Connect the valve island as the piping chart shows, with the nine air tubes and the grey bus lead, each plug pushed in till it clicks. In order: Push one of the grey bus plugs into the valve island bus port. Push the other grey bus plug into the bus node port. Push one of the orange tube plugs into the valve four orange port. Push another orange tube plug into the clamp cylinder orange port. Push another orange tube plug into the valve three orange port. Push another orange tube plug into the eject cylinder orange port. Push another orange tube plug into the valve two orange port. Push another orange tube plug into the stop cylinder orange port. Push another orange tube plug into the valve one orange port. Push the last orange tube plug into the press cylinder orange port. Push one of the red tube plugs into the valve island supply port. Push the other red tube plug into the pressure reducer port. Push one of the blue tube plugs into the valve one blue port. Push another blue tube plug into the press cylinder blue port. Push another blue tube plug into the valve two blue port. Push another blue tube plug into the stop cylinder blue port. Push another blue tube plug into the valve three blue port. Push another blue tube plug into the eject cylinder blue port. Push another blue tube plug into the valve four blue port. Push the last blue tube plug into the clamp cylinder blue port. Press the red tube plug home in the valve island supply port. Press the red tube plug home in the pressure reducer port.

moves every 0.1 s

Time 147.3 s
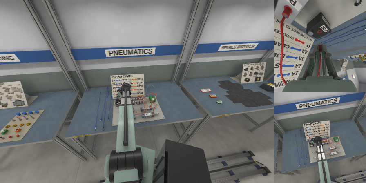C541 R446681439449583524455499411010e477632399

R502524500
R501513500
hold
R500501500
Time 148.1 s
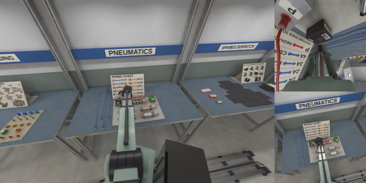C541 R447688439447582523458499409010e478638400

R499512497
R500511498
R500509499
R500508500
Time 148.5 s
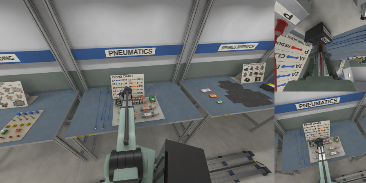C541 R447691438447581524458499409010e478641400

R500508500
hold
hold
R500502500
R500498500
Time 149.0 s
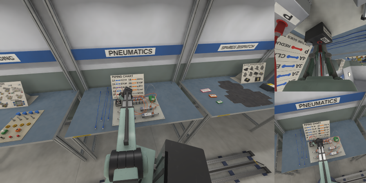C541 R447691438446581524458499409010e479641399

R500497500
R500498500
R500501500
R500504501
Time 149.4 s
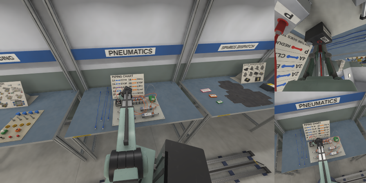C541 R447690438448582523458499409010e478640399

R500506500
R500507500
hold
hold
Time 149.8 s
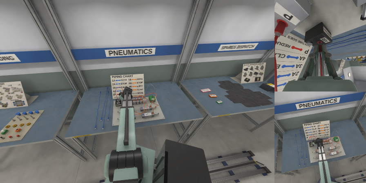C541 R447691438446581524458499409010e479641400

R500502501
R499499501
R499498501
hold
